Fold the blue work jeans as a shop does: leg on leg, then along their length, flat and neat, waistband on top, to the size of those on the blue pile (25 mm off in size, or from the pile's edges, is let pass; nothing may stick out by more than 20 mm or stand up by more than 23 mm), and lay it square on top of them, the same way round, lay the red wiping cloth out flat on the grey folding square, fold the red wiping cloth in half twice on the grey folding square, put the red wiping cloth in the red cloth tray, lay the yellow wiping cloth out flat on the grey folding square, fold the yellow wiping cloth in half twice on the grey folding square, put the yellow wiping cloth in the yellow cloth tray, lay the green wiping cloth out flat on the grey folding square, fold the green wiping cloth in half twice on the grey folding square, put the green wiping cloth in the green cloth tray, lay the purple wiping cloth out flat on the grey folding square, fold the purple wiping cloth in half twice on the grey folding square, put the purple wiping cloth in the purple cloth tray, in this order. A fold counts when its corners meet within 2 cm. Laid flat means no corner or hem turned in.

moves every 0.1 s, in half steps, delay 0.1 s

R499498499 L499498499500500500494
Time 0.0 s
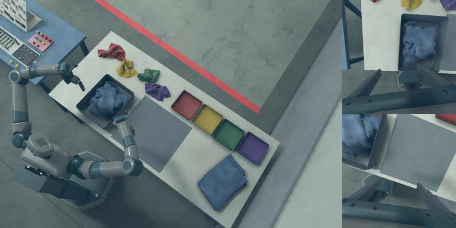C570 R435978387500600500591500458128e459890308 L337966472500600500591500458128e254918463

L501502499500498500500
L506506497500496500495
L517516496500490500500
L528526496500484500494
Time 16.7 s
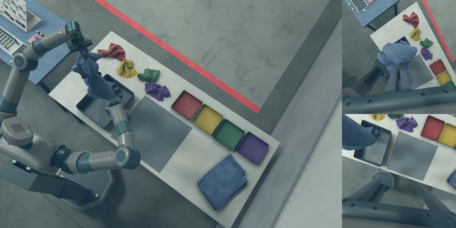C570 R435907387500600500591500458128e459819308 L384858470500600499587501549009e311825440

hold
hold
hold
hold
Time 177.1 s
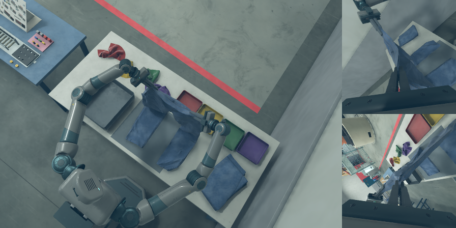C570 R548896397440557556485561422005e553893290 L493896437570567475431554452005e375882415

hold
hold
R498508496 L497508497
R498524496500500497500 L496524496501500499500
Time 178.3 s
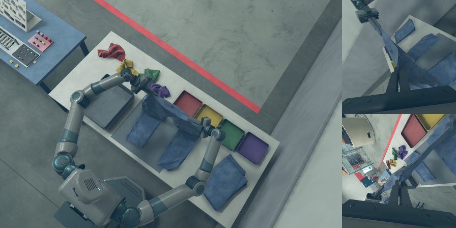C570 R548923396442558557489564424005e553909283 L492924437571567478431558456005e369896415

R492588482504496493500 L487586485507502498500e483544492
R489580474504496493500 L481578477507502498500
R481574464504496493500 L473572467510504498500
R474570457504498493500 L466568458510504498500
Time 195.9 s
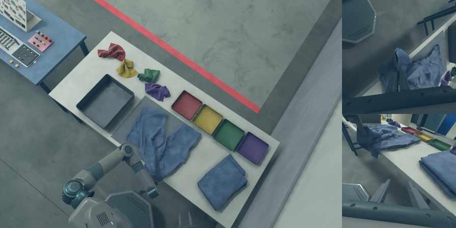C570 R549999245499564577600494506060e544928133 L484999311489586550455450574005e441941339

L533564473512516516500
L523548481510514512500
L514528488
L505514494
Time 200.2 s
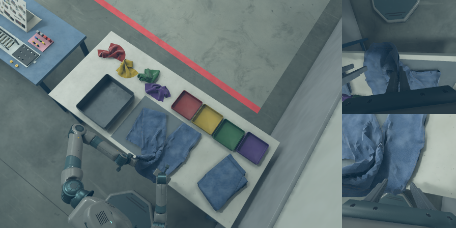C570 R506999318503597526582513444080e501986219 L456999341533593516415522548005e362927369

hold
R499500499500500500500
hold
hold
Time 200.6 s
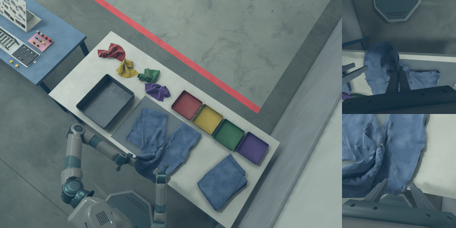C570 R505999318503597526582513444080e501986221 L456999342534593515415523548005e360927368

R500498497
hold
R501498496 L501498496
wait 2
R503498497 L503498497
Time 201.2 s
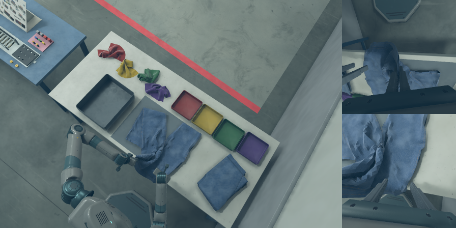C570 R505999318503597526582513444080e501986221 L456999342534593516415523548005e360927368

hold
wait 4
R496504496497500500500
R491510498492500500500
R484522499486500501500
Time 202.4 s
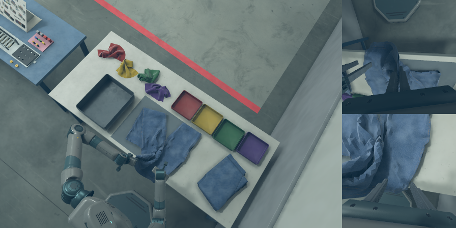C570 R502999318502599515582507443080e499985226 L456999342534593516415523548005e361927368

R476550497475500501500
R483544498480500501500
R491542498
R496536499
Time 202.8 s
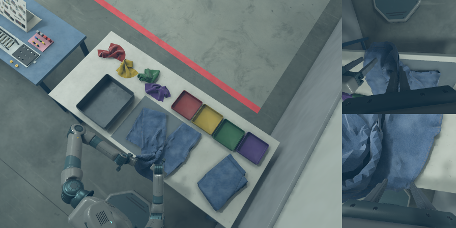C570 R499999318501600501582500442080e497984233 L456999342534593516415523548005e361927368

R500534497
R500532497
R500530497
R500522497
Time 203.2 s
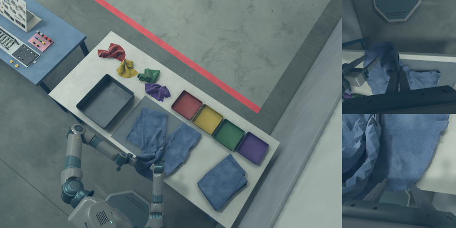C570 R498999318501600500582500442080e496983234 L456999342534593516415523548005e361927368

R500514500
R504506504
R508500510
R514498518
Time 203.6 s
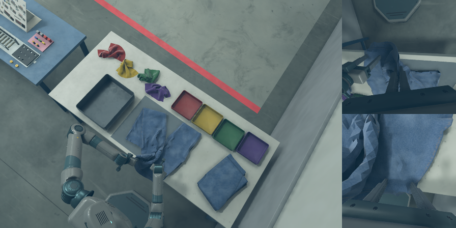C570 R498999319501600500582500442080e496984234 L456999342534593515415523548005e361927368

R518498525 L500498497
R520500529
R521500530
R520498526
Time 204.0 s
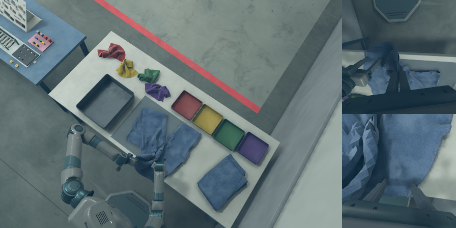C570 R501999323501600500582500442080e497982237 L456999342534593516415523548005e361927368

R518496522
R512492514
R509486508500500500500
R506470500
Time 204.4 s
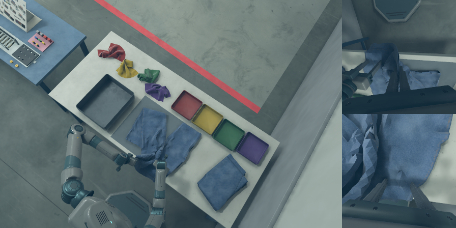C570 R504999326501600500582500442080e498981241 L456999342534593516415523548005e361927368

R504452496
R507440493
R508434488
R510430480504498498500
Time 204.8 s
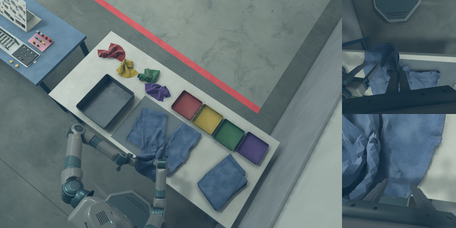C570 R504999326501600500582500442080e499980242 L456999342534593515415523548005e361927368

R511426470511494497500
R515422457518488495500
R517420445524482492500
R517422440528480490500
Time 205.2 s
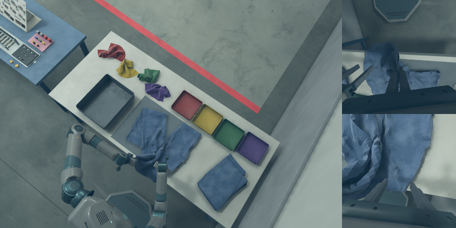C570 R506999322502600507584502445080e502981237 L456999342534593515415523548005e361927368

R514428440528480490500
R512440448525482490500
R508454461518486492500
R504472474511490494500
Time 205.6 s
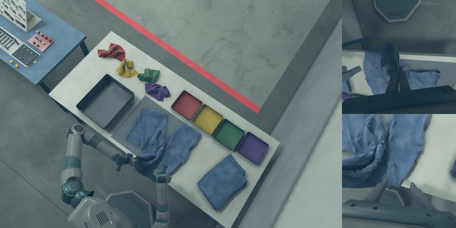C570 R508999314506597522589504455080e506984223 L456999341534593516415523548005e361927368

hold
hold
hold
hold
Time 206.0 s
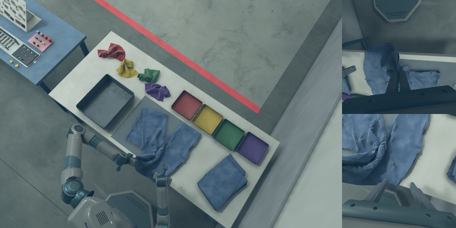C570 R509999312508597525591504458080e508984218 L456999342534593516415523548005e361927368

hold
R494508500497502503500
R490522505493506505500
R483542509486510506500
R477558514480514507500
R470572516476518508500
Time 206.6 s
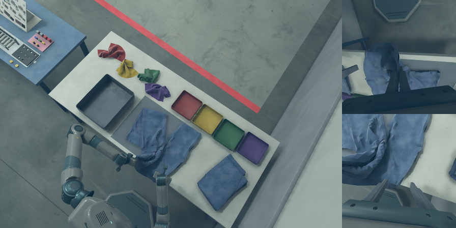C570 R508999312506597522590504456080e506984220 L456999341534593516415523548005e361927368

R464580519473520508500
R464580516473518508500
R465576514476516508500
R475566510483512506500
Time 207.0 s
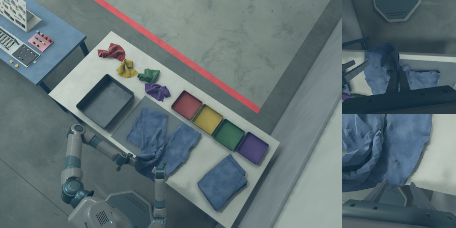C570 R503999315503600508585501447080e500984229 L456999342534593516415523548005e361927368

R483556506
R492548503
R496542502
R499538499
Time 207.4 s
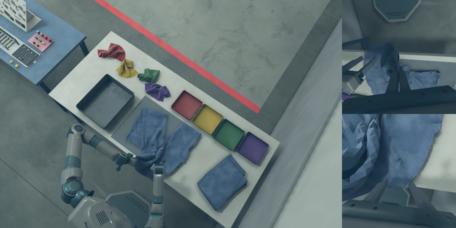C570 R499999317501600500582499442080e496984233 L456999342534593516415523548005e361927368

R500534497
R500528497
R500520497
hold
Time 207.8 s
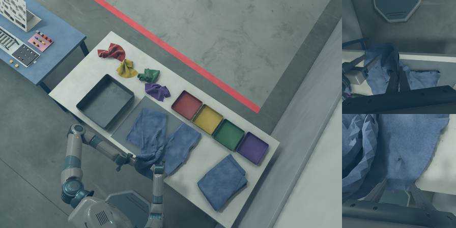C570 R499999317500600500582500442080e495984233 L456999342534593515415523548005e361927368

hold
hold
hold
R503500500
R504500504
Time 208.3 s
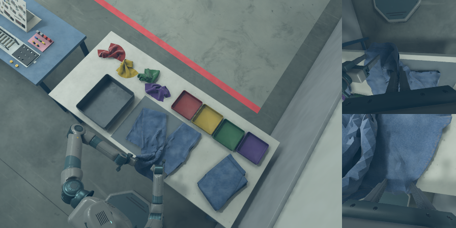C570 R499999317501600500582500442080e495984233 L456999342534593516415523548005e361927368

R509500511
R513502515
R515502519
R518500522
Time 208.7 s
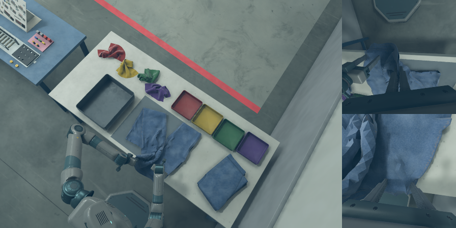C570 R500999319500600500582500442080e496983234 L456999341534593516415523548005e361927368

R520500526
R521500527
R520500526
R517500523
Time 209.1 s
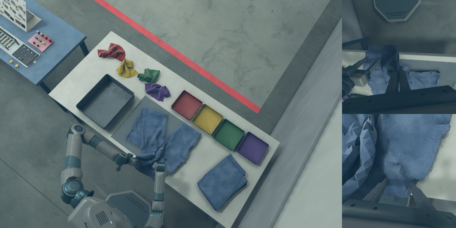C570 R503999322500600500582500442080e497982238 L456999342534593516415523548005e361927368

R514500518
R510500512
hold
R504500504
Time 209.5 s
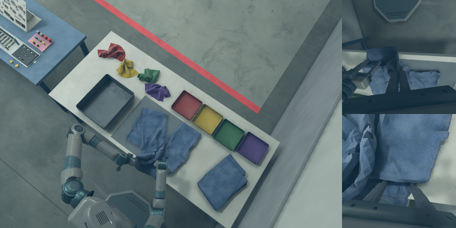C570 R505999326500600500582500442080e498981241 L456999342534593516415523548005e361927368

hold
hold
hold
hold
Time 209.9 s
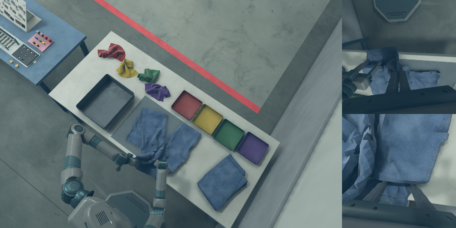C570 R505999326500600500582500442080e499980242 L456999342534593516415523548005e361927368

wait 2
R501500499501500501497
R501498496503498506495
R501494493505494513500
R502492491506490517497
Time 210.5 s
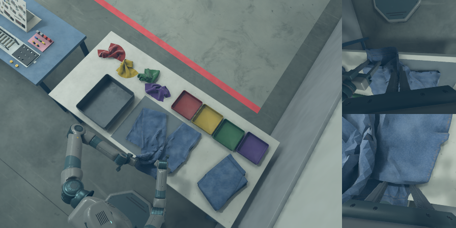C570 R505999326499600501582501443075e499980241 L456999342534593516415523548005e361927368

R501490490510486522500
R502488491511484524497
R502488491511484526500
R502490491511484526495
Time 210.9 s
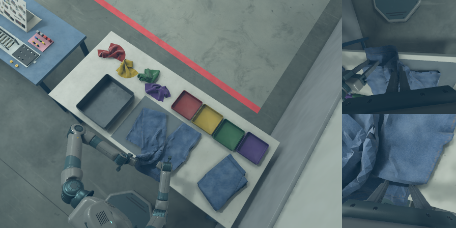C570 R506999325488599505585513449069e502981238 L456999342534593516415523548005e361927368

R505492491510486525500
R505494491510486522493
R508496491510488522500
R508496491510488522494
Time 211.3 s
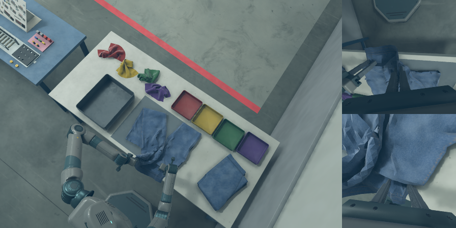C570 R506999324474596508586527457057e505981236 L456999342534593516415523548005e361927368

R512496490510488522500
R512496490508488521494
R512496490508488521500
R512496490510486522491
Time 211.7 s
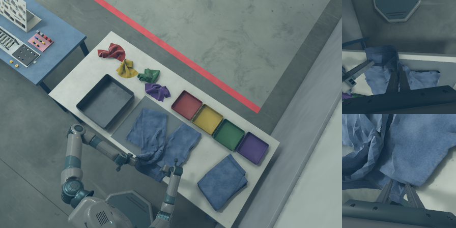C570 R508999323463592511585538464045e509980234 L456999342534593516415523548005e361927368

R512498487510486522500
R514498488511486524491
R514502488512486525500
R515504489511484526491
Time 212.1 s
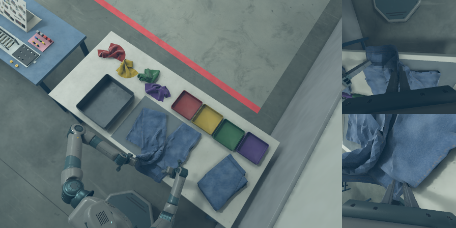C570 R510999321451586512582550473027e513979234 L456999342534593516415523548005e361927368

R516506488511484526500
R517504491511484524492
R514506491509488519500
R511502494506492514500
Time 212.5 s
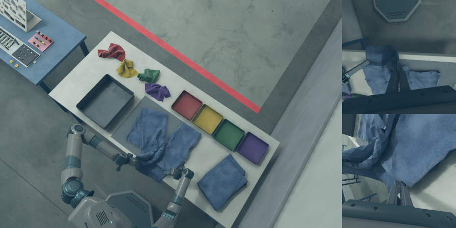C570 R512999320438578512576563483009e517977235 L456999342534593516415523548005e361927368

R505504494503496508500
hold
R501504496
hold
